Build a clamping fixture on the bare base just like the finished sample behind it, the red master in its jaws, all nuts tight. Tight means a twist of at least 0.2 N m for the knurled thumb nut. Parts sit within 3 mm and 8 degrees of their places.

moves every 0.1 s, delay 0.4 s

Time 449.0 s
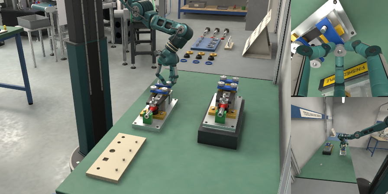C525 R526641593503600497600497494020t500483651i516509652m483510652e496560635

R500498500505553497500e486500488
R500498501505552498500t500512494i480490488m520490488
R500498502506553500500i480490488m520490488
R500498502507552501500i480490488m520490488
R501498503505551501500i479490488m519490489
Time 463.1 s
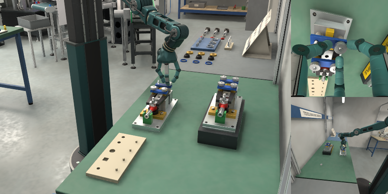C525 R525640593505600495590494457034t500475653i522513652m478513652e495558632

R501501499500449501500
R502501499499447500500
R503503500499447500500
R503504501499460500500
R502504501499482500500
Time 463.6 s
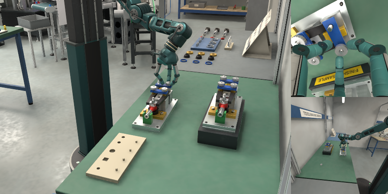C525 R525640592500600501583499556034t500475653i522513652m478513652e491574643

hold
hold
hold
hold
Rt500501500
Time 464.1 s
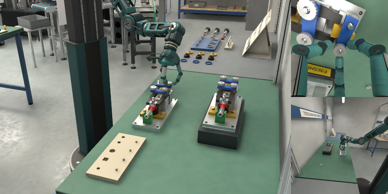C525 R526641592500600500549500587034t500475653i522513652m478513652e485583651

Rt500505500i495497500m505497500
Rt500505500i491495500m509495500
Rt500505500
Rt500505500i499499500m500500499
R500501500t500502499i497499498m503498498
Rt500512494i484491491m517490491
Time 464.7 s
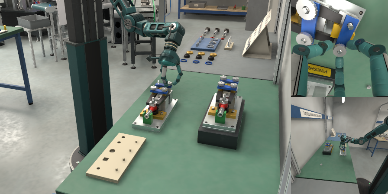C525 R526641592500600499549500587028t500478653i520511652m480511652e484583651

Rt500521488i472484482m529483482
Rt500527484i466481475m534480475
R499499500500513500500
R497497499501534500500
R496496500501547500500t500525485i468482476
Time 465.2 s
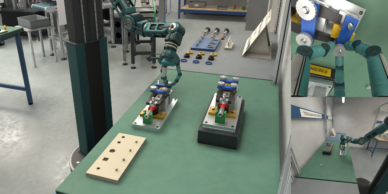C525 R526642592500600500550500587020t500482652i516509652m484509652e485583651

R495496501500551500500
R495496502500549500500
R496497502499544499500
R497497501499541498500
R498497501499545496500
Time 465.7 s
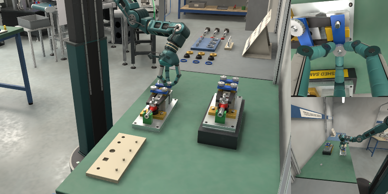C525 R526642592501600500590499543019t500483651i516509652m484509652e492573643

R499497501498549495500
R499497501500551495500
R499497501501551495500i467482475m534481474e487502489
R500497501503552496500
R500497501505552497500i466482474m534482474
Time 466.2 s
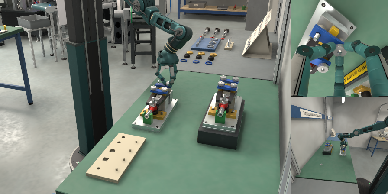C525 R526642593505600494592493460019t500483651i516509652m484509652e496558632

R500497502506552499500
R500497502507550501500t500523487i466482474m534482475
R500497503505544501500i466482474m534482475
R500496504503537500500i466482475m534482475
R499496505502534499500i466482475m534482475
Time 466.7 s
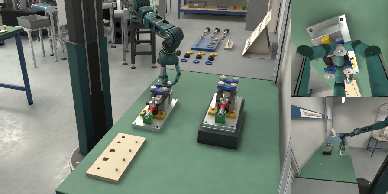C525 R526642593503600495519494402019t500484651i516509652m484509652e489558627

R500497503501539499500i466482474m534482474
R500498500500546499500t500522487i465482473m534482474
R500499500500543499500i465482473m534483474
R500499499500536499500i465482473m534483475
R500499499500532499500i465483474m534483475
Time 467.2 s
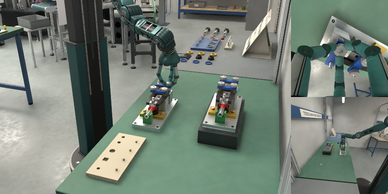C525 R527641593500600500448499414019t500484651i517510653m484509652e480573632

R499499498500531499500i465482474m534483475
R498499499500531499500t500521488i464482473m534483475
R498499500499530500500i464482472m535483474
R499500500499530500500i465483473m535483474
R499501500499529500500i465483474m534484475
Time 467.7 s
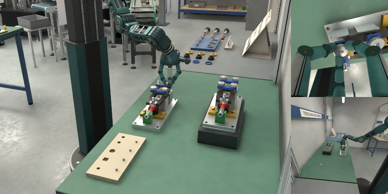C525 R527641593500600501405500470019t500484651i517510652m484510652e473583641

R499501500499521500500t500524486i465483474m534484475
Ri465483474m534484475
R498500500500503500500t500522487i464483474m535484475
Ri464483474m535484475
Rt500519490i469485479m530486480
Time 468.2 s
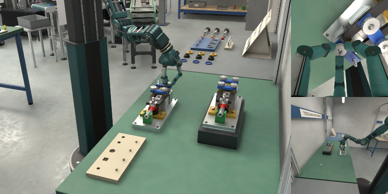C525 R527641593500600500401500512020t500484651i517510652m484509652e470589648

Rt500508496i486493493m514494493
Rt500499500i500500501m501500500
Rt500499500i501500500m499500500
R498501500t500499500i501501500m499501500
Rt500499499i501501499m498501499
